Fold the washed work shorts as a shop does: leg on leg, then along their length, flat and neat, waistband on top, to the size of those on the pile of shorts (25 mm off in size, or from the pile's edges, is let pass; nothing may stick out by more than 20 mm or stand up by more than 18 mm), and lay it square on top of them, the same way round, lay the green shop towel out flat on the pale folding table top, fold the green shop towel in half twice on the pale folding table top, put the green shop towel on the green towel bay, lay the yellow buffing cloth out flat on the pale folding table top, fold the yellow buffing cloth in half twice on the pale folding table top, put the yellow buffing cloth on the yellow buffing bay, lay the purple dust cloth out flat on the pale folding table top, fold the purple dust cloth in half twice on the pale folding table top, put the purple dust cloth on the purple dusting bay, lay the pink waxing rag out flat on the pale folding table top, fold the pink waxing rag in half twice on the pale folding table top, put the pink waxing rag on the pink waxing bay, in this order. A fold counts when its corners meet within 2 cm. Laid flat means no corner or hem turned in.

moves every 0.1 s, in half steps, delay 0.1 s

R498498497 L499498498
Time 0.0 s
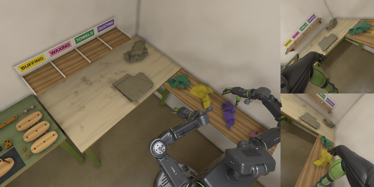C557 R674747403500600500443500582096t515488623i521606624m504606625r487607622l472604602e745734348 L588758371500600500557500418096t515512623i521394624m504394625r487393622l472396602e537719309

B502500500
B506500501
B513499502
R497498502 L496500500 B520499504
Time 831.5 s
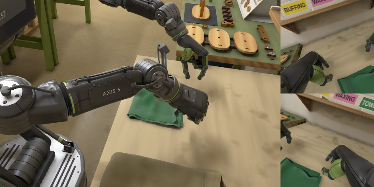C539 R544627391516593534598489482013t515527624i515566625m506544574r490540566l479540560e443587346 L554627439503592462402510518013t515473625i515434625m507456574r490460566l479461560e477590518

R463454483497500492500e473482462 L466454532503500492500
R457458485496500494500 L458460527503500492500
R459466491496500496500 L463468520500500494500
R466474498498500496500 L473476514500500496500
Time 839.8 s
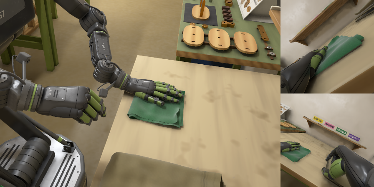C539 R479613369550584521586450492013t515527624i515566625m506544574r490540566l479540560e377566314 L523659428551585487417552519028t556396574i526361602m504347602r483355597l460377585e460617513

L500480504t499500500i501495493
L500466502
L498466498i500497496
L493474491i500501500
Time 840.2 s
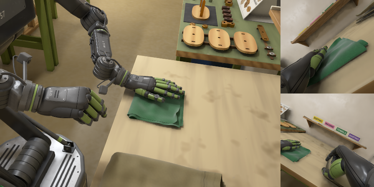C539 R480613369550584521586450492013t515527624i515566625m506544574r490540566l479540560e377566314 L523655428552585488417553519029t556396574i526359600m504347602r483355597l460377585e461617514

L484484471
L475488448i500501500e503504452
L469492432i501495494
L465490425
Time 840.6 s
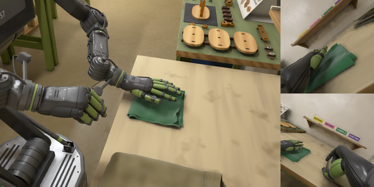C539 R480613369550584521586450492013t515527624i515566625m506544574r490540566l479540560e377565314 L520652420552585488418553519027t556396574i526362604m504347602r483355597l460377585e461617508

L470494438
L483498459502500498500e499500458
L496506478i500501500
L505512486
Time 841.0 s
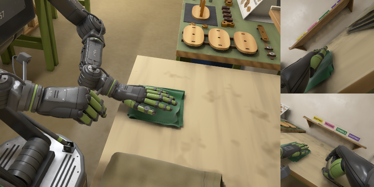C539 R479614369550584521586450492013t515527624i515566625m506544574r490540566l479540560e377566314 L515652407553584489418554520028t556396574i527360601m504347602r483355597l460377585e460618494

L511518491i500497496
L515520491
L515518493
L512514497
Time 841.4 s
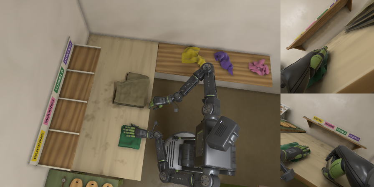C569 R534881362450584477413450505013t515527624i515566625m506544574r490540566l479540560e634834420 L497924325447585509583553483028t556396574i526360601m504347602r483355597l460377585e557886240

L490510501
L490510501
L492508501
L494506499
